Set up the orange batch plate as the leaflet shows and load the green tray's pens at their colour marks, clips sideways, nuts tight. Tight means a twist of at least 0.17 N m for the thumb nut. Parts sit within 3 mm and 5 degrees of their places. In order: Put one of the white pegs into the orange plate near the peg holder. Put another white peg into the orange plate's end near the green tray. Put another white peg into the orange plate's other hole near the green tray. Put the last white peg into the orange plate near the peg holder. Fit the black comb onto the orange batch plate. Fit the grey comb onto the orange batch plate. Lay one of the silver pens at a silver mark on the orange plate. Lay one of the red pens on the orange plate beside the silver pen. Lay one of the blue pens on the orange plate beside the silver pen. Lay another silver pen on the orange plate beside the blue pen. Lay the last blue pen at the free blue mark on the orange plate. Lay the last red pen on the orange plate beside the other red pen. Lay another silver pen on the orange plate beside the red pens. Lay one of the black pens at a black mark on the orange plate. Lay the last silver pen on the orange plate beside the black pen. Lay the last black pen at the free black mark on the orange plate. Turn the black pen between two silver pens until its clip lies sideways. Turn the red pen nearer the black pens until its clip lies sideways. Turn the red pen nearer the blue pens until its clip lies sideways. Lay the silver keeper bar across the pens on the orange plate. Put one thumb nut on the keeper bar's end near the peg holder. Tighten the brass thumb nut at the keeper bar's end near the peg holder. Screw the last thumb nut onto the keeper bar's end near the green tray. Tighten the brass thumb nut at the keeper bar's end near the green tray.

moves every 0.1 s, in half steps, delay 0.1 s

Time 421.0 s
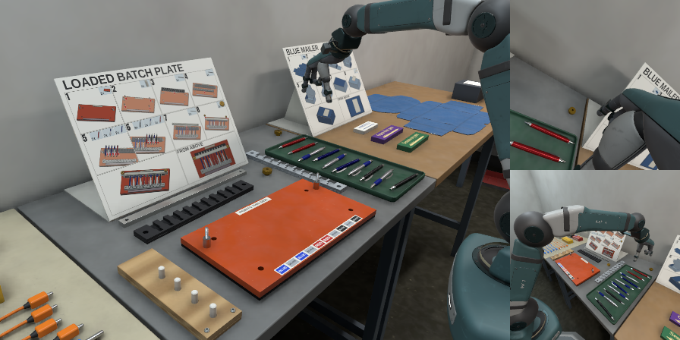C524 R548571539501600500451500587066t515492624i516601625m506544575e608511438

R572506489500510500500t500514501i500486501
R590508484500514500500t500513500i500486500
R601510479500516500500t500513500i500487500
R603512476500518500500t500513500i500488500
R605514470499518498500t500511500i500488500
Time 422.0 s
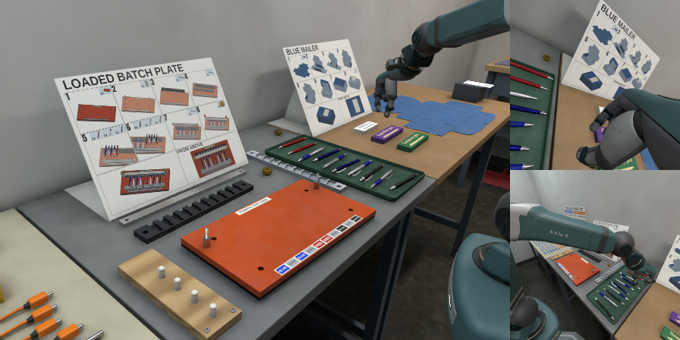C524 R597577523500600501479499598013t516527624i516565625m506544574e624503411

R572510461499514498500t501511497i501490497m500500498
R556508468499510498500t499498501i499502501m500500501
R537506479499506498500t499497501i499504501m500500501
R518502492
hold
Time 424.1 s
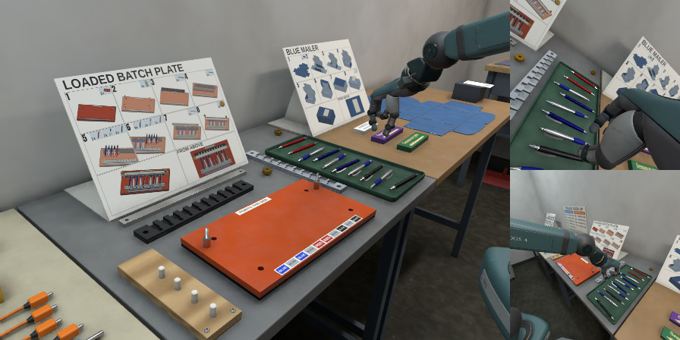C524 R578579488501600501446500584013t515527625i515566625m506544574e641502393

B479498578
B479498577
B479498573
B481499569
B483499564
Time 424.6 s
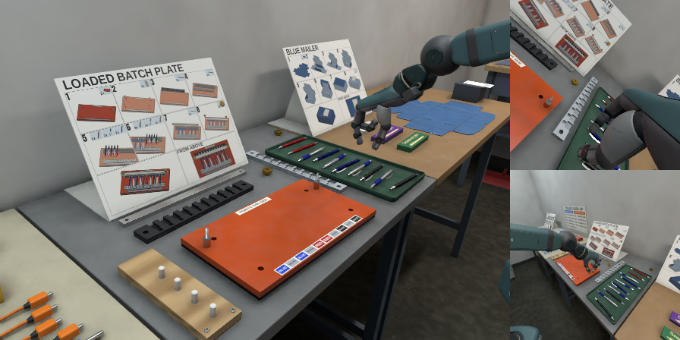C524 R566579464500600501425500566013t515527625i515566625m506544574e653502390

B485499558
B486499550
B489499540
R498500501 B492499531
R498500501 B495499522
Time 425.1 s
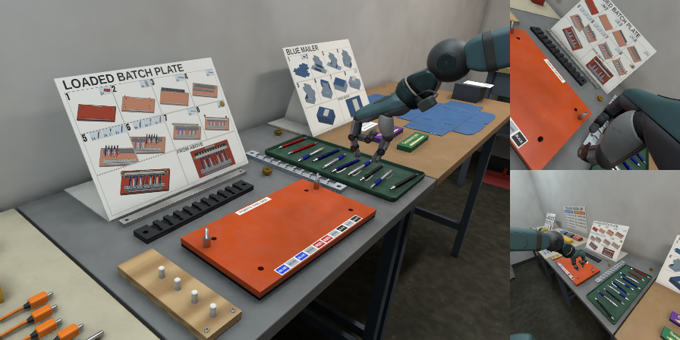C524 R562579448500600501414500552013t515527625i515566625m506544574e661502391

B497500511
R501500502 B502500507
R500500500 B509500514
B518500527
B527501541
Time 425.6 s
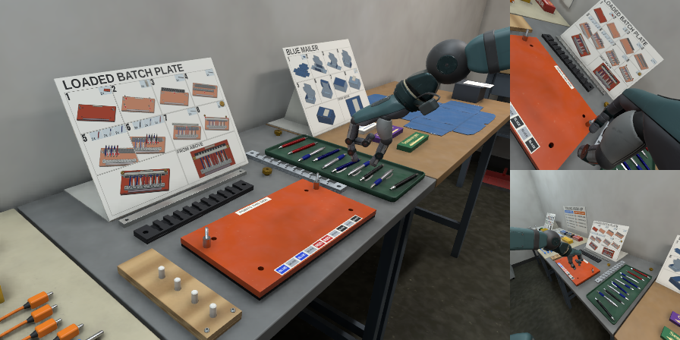C524 R557579441500600501412500547013t515527625i515566625m506544574e658502388

R499500498 B535501554
B542502563
R499500498 B547503571
B550503576
R499500498 B551504577
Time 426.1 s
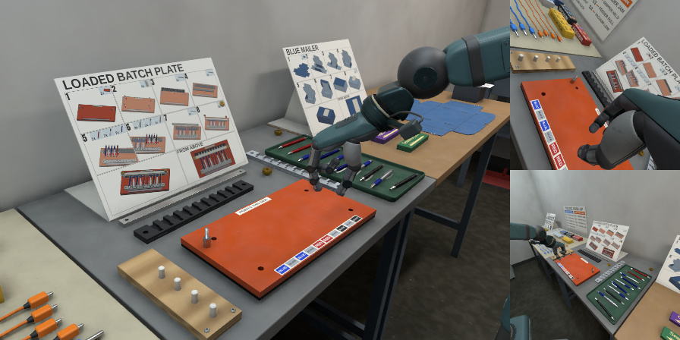C524 R531579400500600501403500525013t515527625i515566625m506544574e642502373

B552504578
B550504574
B547503568
B542503560
B536502552
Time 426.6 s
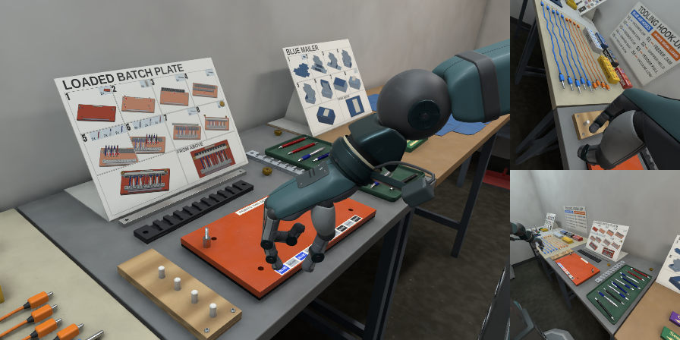C524 R514579347500600501400500499013t515527625i515566625m506544574e628502351

R500500500 B527502540
B519501527
R502498503 B510501512
R501500502 B505501499
B507501486
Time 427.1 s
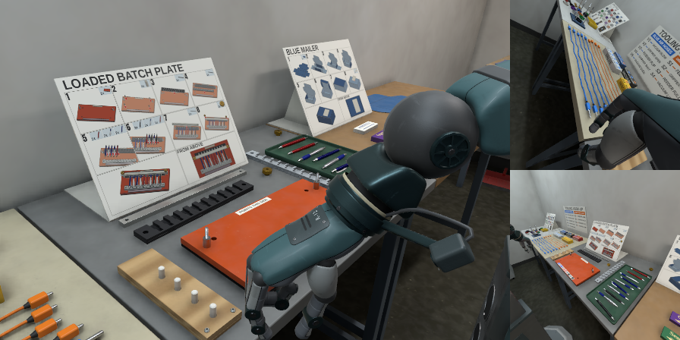C524 R511579329500600501400500490013t515527625i515566625m506544574e625502342

B514500473
R496500498 B522500460
R498500501500502500500 B529499450
B535499439
B539498432
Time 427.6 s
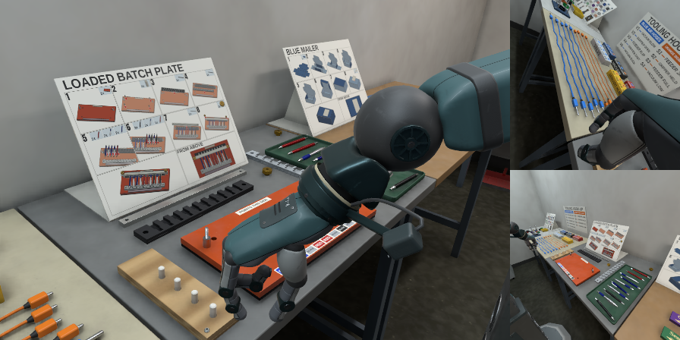C524 R502579337500600501400500506013t515527625i515566625m506544574e616502332

R498500501 B542498426
B544497423
B545497421
B544497422
B543497426
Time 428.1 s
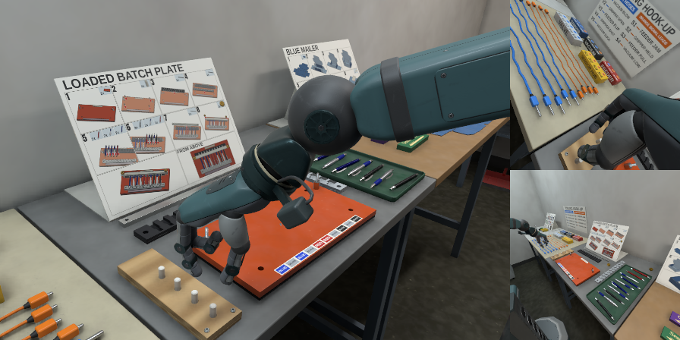C524 R488579354500600501406500534013t515527625i515566625m506544574e596502318

B540497432
B535498440
B529498450
B522499461
R500500500 B515499474
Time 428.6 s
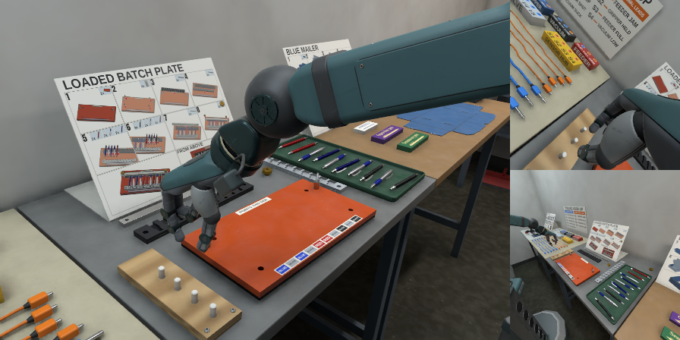C524 R481579369500600501415500553013t515527625i515566625m506544574e580502311

B508499487
R501500497
hold
R500498500500500500500
hold
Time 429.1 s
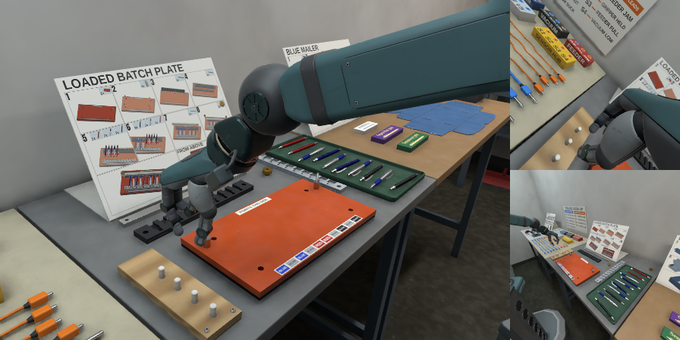C524 R480579371500600501416500555013t515527625i515566625m506544574e578502311

R500500500
hold
hold
R504502502t500501500i500499500 B500500500
R522508515500508500500
R545514530498514501500
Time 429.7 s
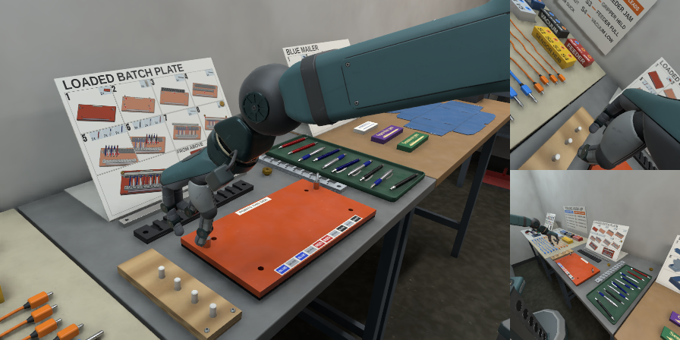C524 R482580372500600501417500556012t515528625i516565625m506544574e578502310

R557518536500518500500
R556518537500518500500
R535512526
R516504512499504498500
R505500504
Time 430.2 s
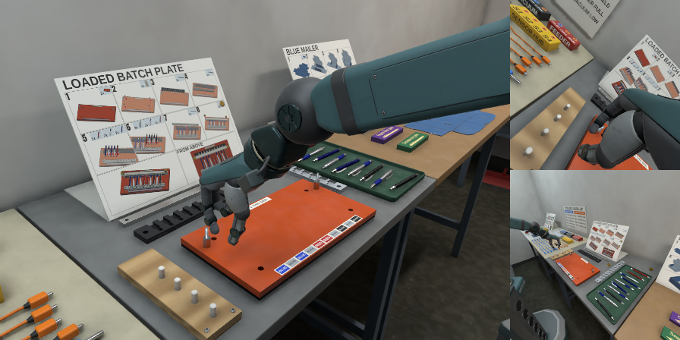C524 R493583379500600500425500566011t515528625i516565625m506544574e581503308

hold
hold
hold
R481512506500498500500
R460524514500494500500
R442536519500494500500
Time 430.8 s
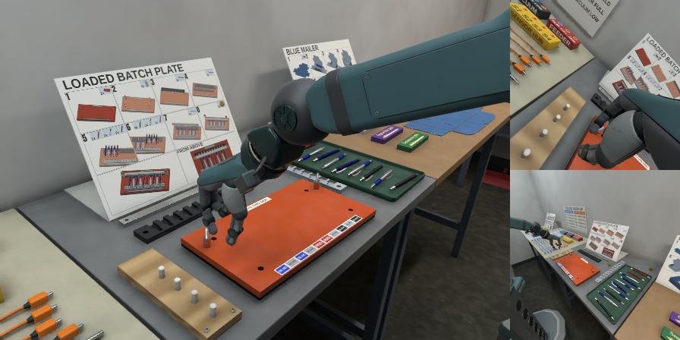C524 R489586380500600500423501564011t515528625i516565625m506544574e577502311

R433540520500494500500
R430536519501494502500
R436532518501494502500
R450524513501496502500
R461516508501496502500
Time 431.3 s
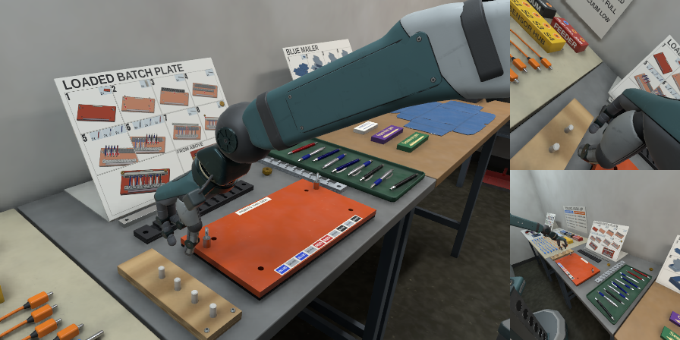C524 R472595385501600499420501560011t515528625i516565625m506544574e561504323

R478508506
R492502502
hold
hold
R494520490500498500500
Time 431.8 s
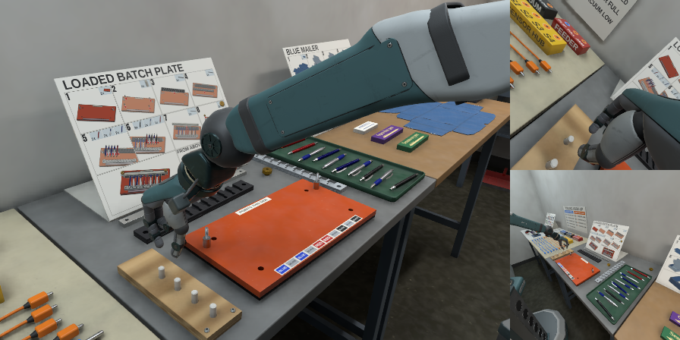C524 R469596386500600500420500559011t515528625i516565625m506544574e559505324

R489538481500496500500
R489540485500496500500
R495532491
R499520494
hold
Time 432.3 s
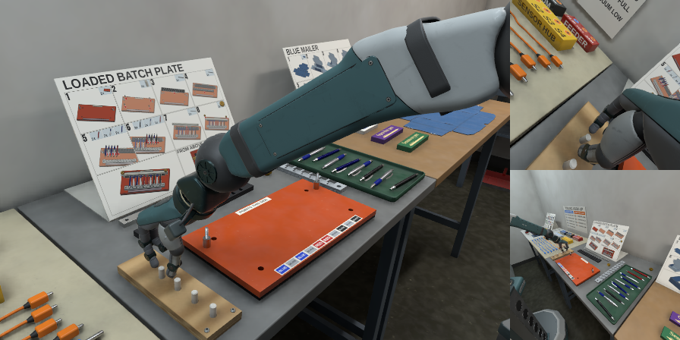C524 R468604383500600500418500557011t515528625i516565625m506544574e555506326

hold
Rt500505500i500495500
hold
Rt500505500i500495500
Rt500505500i500495500
Rt500505500i501495500
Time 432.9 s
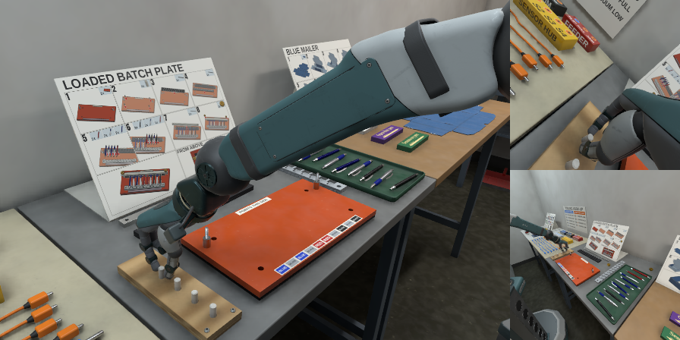C524 R468604383500600500418500557002t515534625i516559626m506544574e555506326

Rt500505500i501494500
Rt500502499i500497499
Rt501506497i501493497m500500498
Rt501511496i502489495m500500497
Rt501512496i502488496m500500497
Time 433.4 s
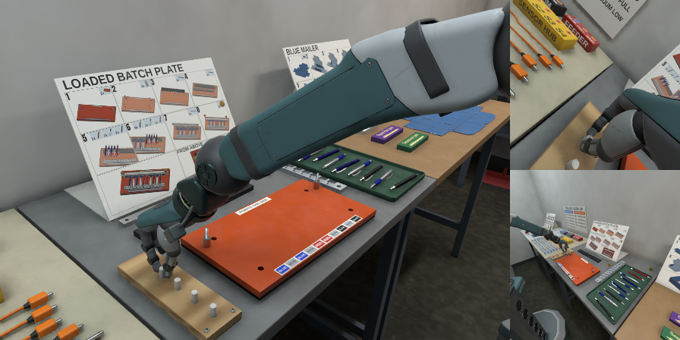C524 R468604383500600500418500557000t515536624i516557625m506544573e555506326

R500500500i502489496m500500497
Rm500500497
Rm500500497
Rm500500497
hold
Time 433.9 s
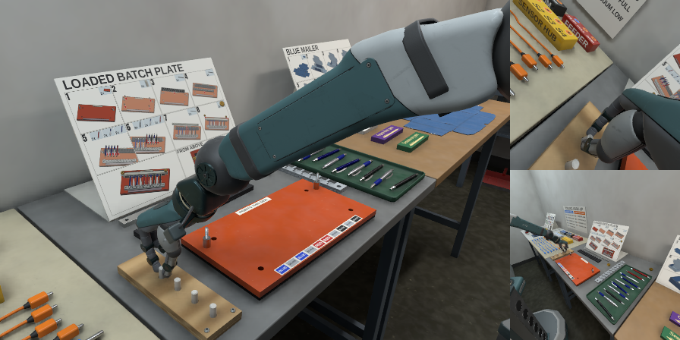C524 R468604383500600500418500557000t515537624i516556625m506544568e555506326

R500496500m500500497
R500476500
R500450500m500500497
R500424500
R502408503
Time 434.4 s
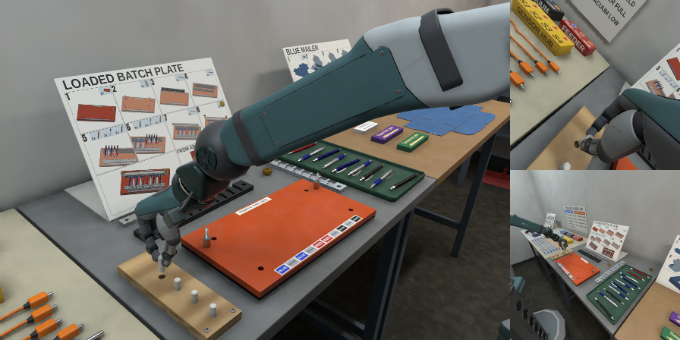C524 R467594383500600500418500557000t515537624i517556625m506544564e559505323

R512410516500504500500m500501498
R523424536500508500500
R539456561499516498500
R554486579499522498500
R563504586500524500500
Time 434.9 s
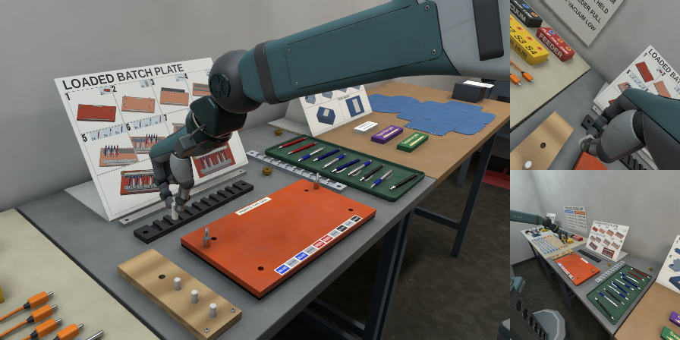C524 R475579395500600499425500566000t515537624i517556625m506545562e564504322

R565516582500522500500
R550546559502514499500
R529572534502508499500
R515570519
R511552512500502500500
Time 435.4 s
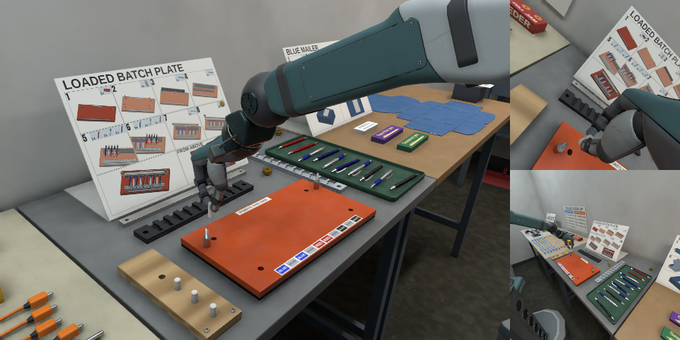C524 R485591408500600499434500575000t515537624i517556625m506545562e562505328

R508530507500502500500
hold
hold
hold
R500518500
R498534501
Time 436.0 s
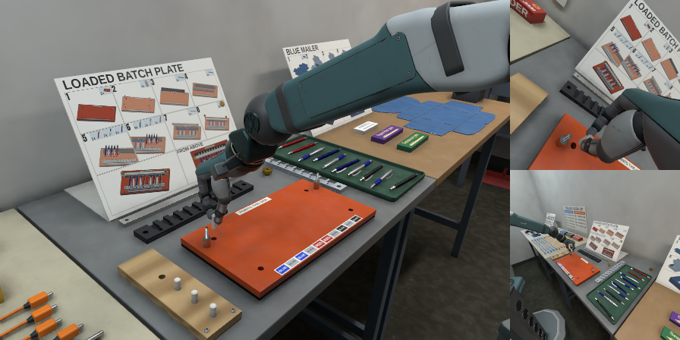C524 R486595409500600500434500575000t515537624i517556625m506545562e561506329

R498530501t502511496
R500518500
R500512500
R500512500
R500514500
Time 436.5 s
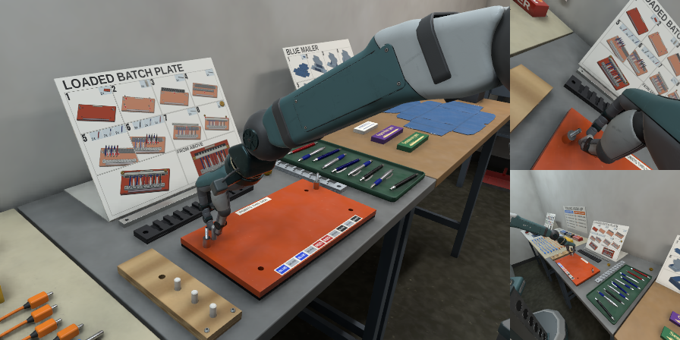C524 R486601409500600499434501575000t516537624i517556625m506545562e559507331

R500514500
hold
hold
hold
Rt502508497i501492497
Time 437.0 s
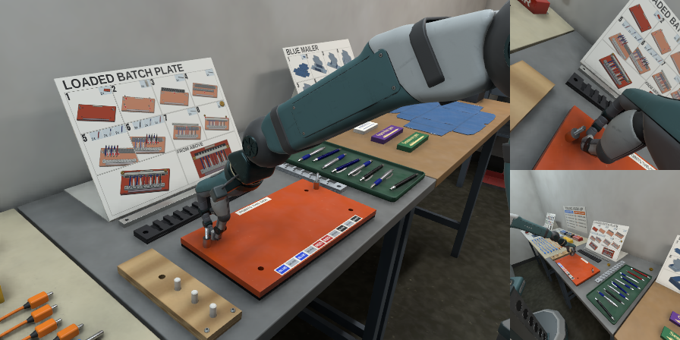C524 R486603409500600500434500575000t516537624i517556625m506545562e558507332

Rt500503499i500497499
Rt500499500i500501500
Rt500497500i500503500
Rt500495500i500505500
Rt500494500i499507500m500499505
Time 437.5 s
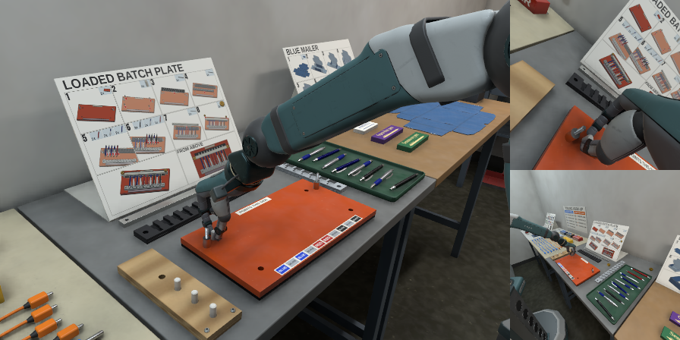C524 R486604409500600499434501575003t516534624i516559625m506545562e558507332

Rt500496500i499505500m500499504
Ri499502500m500499507
R501496502t499499500i499501500m500500505
R500476500
R499454498m500500502
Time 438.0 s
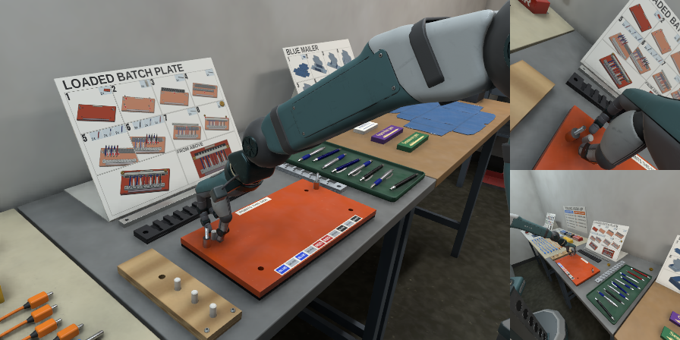C524 R486603409500600499434501575010t515529624i515565625m507544570e559507331

R499434494500498500500m500500502
R494426485500496500500m500500502
R486446455500492500500m500500502
R476476426500486500500m500500502
R472498415500482500500
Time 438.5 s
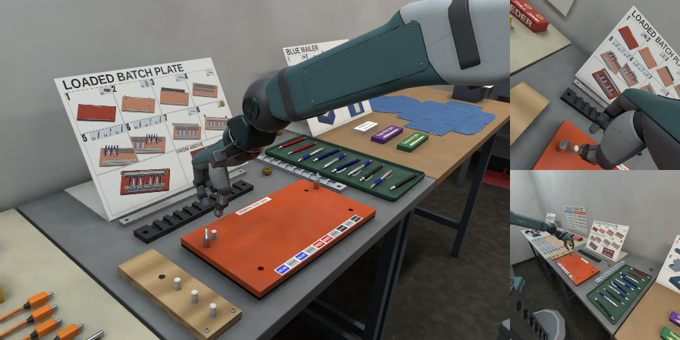C524 R484588402500600500431500572010t515529624i515565625m507544573e565504323

R471510413500482500500
R474524423500484500500
R478536437499486498500
R482536453500490500500
R486528464498492501500
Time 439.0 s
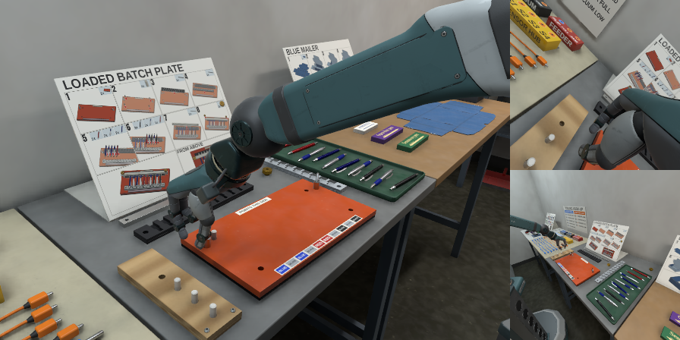C524 R478593383500600500421500561011t515529624i515565625m507544574e567503319

R493514479
R495506491
hold
hold
R494518490500498500500
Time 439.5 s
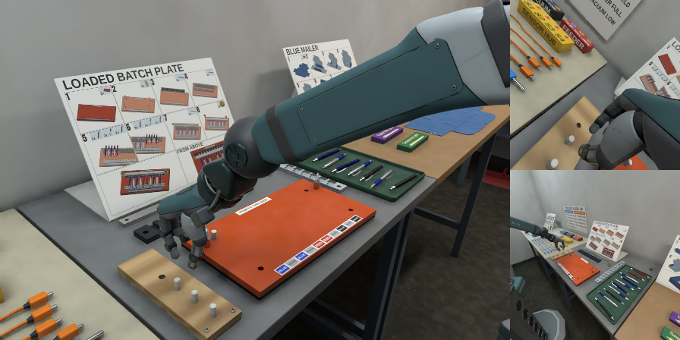C524 R477596379500600500419500559011t515529624i515565625m507544574e566503319

R488538484500496500500
R489542485500496500500
R493534492
R498518497500498500500
R499506498
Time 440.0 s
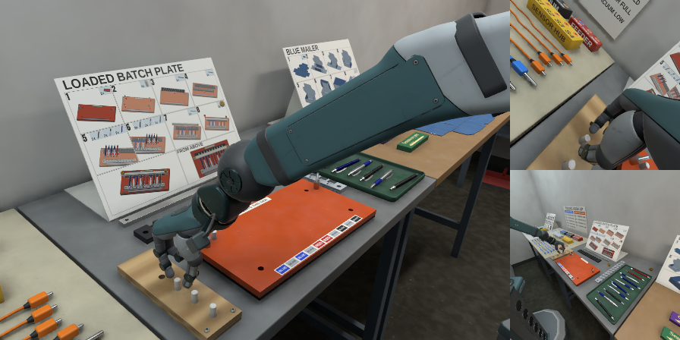C524 R475604376500600500418500557011t515529624i515565625m507544574e562504321

hold
Rt500503500i500495500
hold
Rt500503501i501495500
Rt500503501i501494500
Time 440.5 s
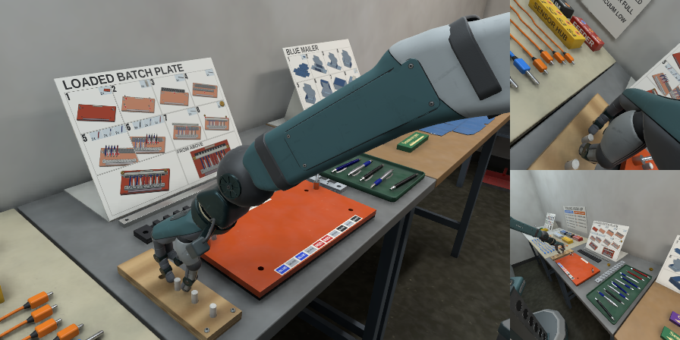C524 R475605376500600500417500556006t515531624i515561626m507544574e562504321

Rt500504500i501495500
Rt500506500i500494500
Rt500506500
Rt501504499i501495498
Rt501507497i502490496m500500498
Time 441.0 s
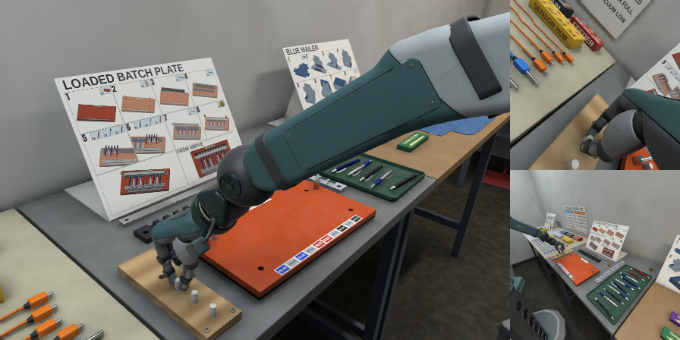C524 R475605376500600500417500556000t515535625i516557627m507544574e562504321

Rt501511495i502487494m500500497
Rm500500497
Ri502489496m500500497
Rm500500497
Rm500500497
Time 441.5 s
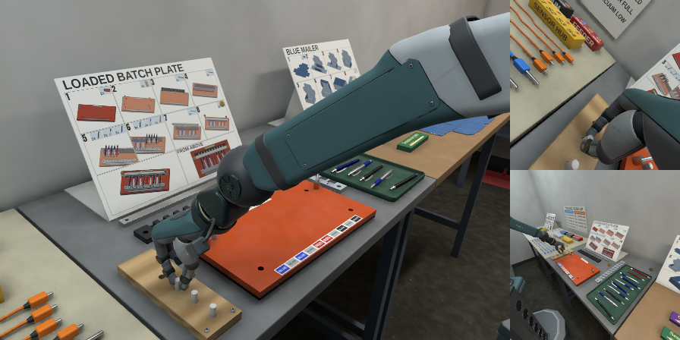C524 R475605376500600500417500556000t515536624i516555625m507544570e562504321

hold
R500496500m500500497
R500476500
R500450500m500500497
R501424502
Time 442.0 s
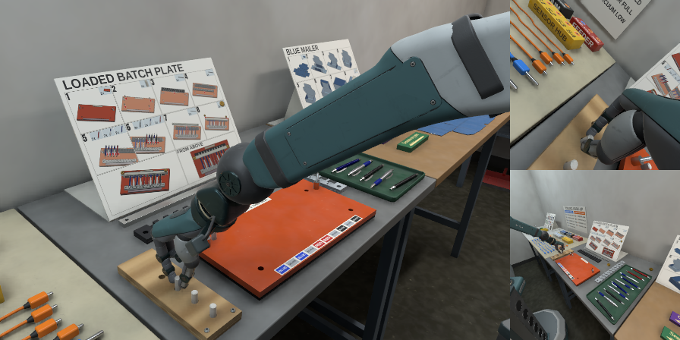C524 R475601376500600500417500556000t515536624i516556625m507544566e564504320

R503412510500502500500m500501498
R513436543500510500500
R524468578500518500500
R532490597500522500500
R541498601500524500500
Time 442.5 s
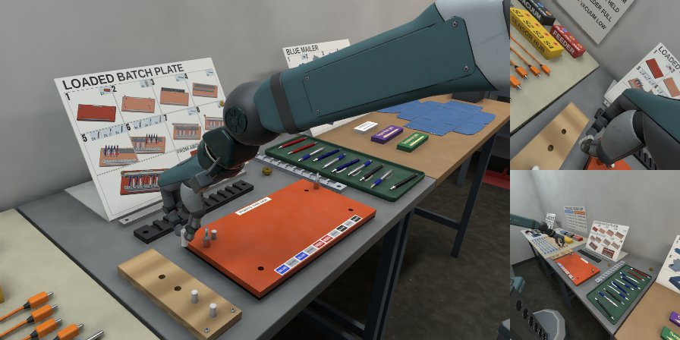C524 R478586388500600500423500564000t515536624i516555625m507545563e567503320

R550500600500524500500
R555502600502522499500
R559502600502522499500
R563502595502522499500
R569502592500522500500
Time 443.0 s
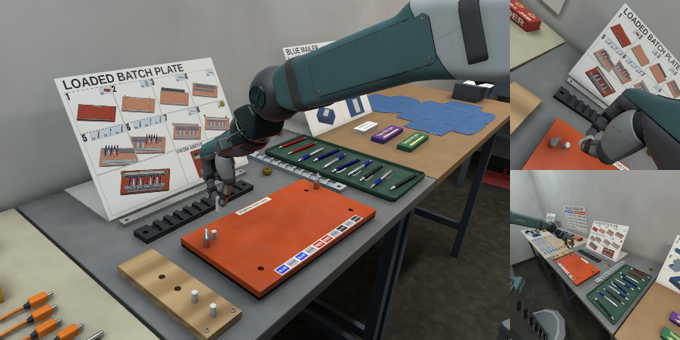C524 R491585413500600499438500579000t515536624i516555625m507545563e564505328

R572500590502522499500
R575500588502522499500
R580502584502522499500
R584502579502522499500
R586502575502520499500
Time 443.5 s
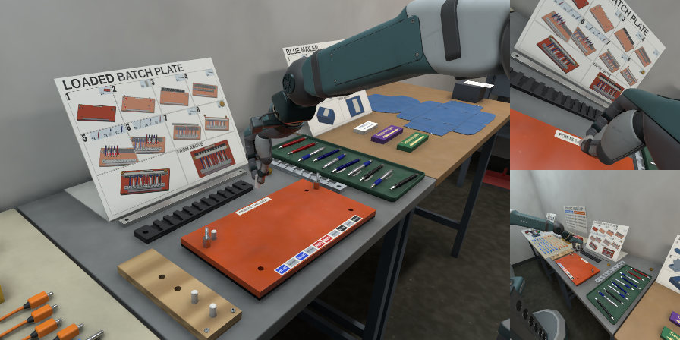C524 R509585436500600499456501590000t515536624i516555625m507545563e564507337

R589502571502520499500
R588506570502520499500
R575524563500518500500
R558540557500514500500
R543544547502508499500
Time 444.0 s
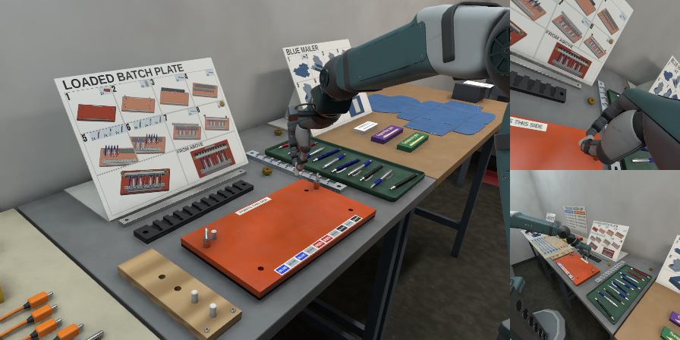C524 R530589454500600499472501596000t515536624i516556625m507545563e566511348

R530536533502506499500
R517518518
hold
hold
R502500499
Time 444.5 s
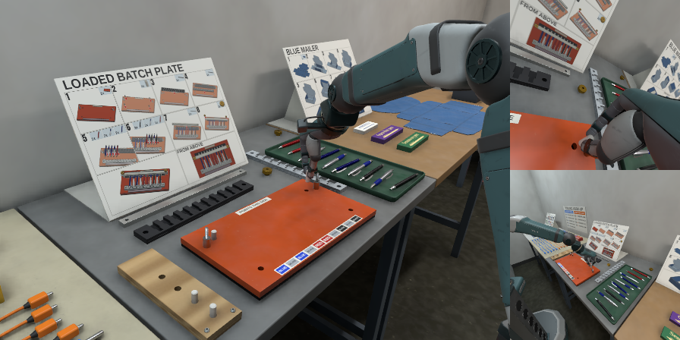C524 R535595460500600499476501597000t515536624i516556625m507545563e566513352

R500504500
R500518500
R499530503
R499528503
R498518501
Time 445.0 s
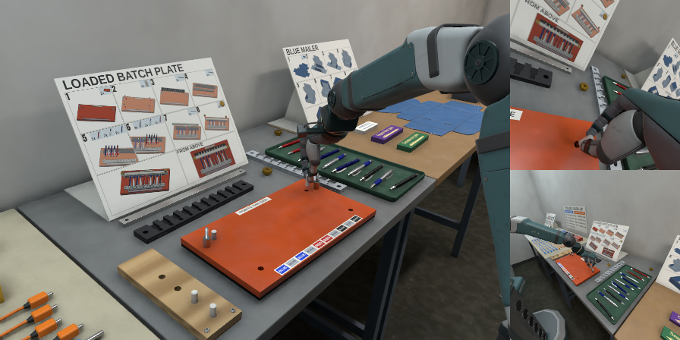C524 R535599460500600499476500597000t515536624i516556625m507545563e566514354

R499514498t502510497m500500499
R502514499
R502514499
R500512500
hold
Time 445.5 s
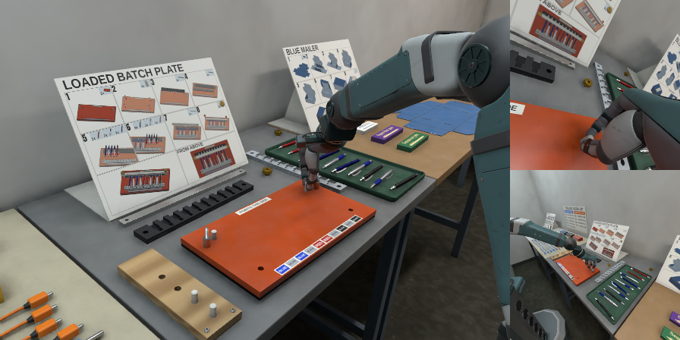C524 R535603460500600500476500597000t515536624i516556625m507545563e565515355

hold
hold
Rt501505499i501494498
Rt500501500i500499500
Rt500498500i500502500
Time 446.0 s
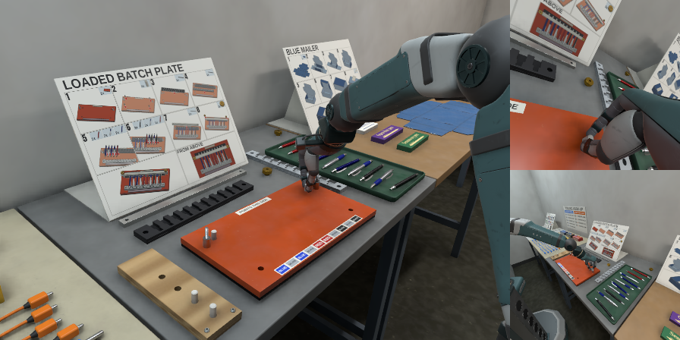C524 R535604460500600500476500597000t515535624i516556625m507545563e565515355

Rt500496500i499504500
Rt500494500i499508500m500500502
Ri499507500m500497504
Rt500498500m500500505
Ri500501500m500498505
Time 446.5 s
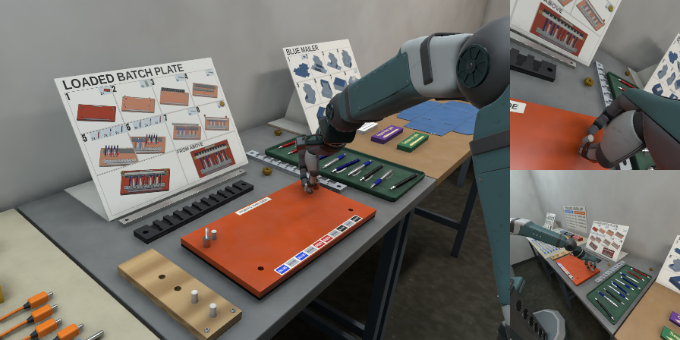C524 R535604460500600500476500597010t515529624i515564626m507543566e565515355

R500486500t500499500i500501500m499500507
R499460498
R488444486500496500500
R465448467500492500500m500501502
R443464448500486500500
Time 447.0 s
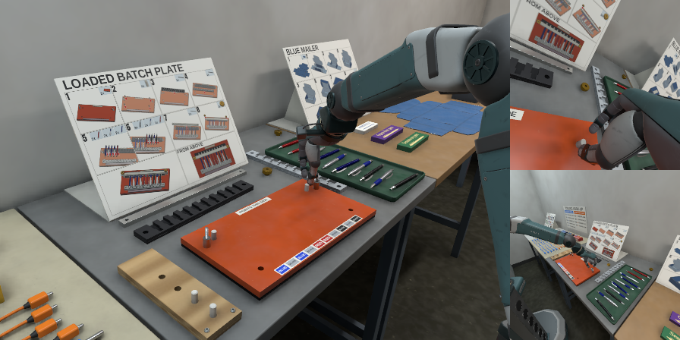C524 R533595458500600500474500597011t515528624i515565626m506543573e565512350

R430484434500484500500m500500501
R425496425500482500500
R427500420500482500500
R429500416498482501500
R432500412498480501500
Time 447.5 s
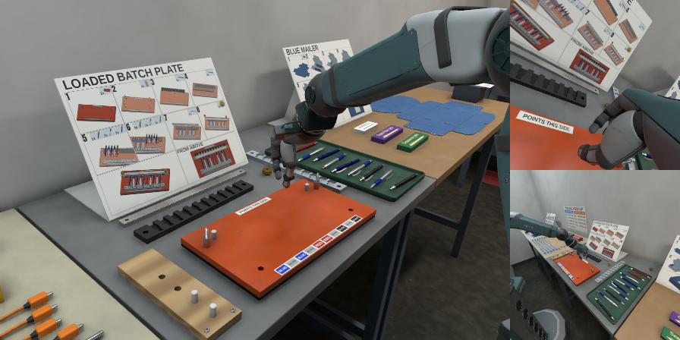C524 R513592437500600500457500590011t515528624i515565626m506543574e564508338

R435500410500480500500
R439498408498480501500
R443498404498480501500
R446500402498480501500
R452500399497480499500
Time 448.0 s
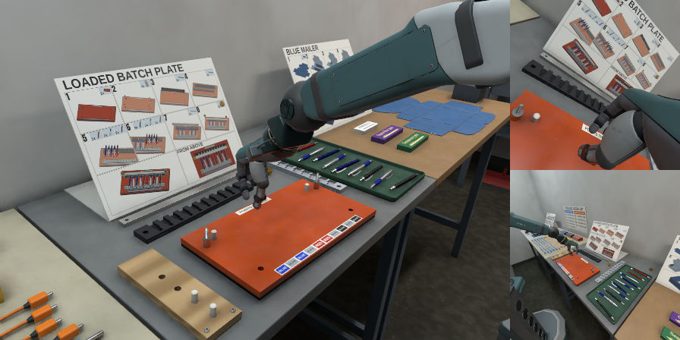C524 R500592415500600501443499582011t515528624i515565626m506543574e566504325

R458500397497478499500
R463500394500478500500
R466500393498478501500
R468504399498478501500
R466514409498480501500
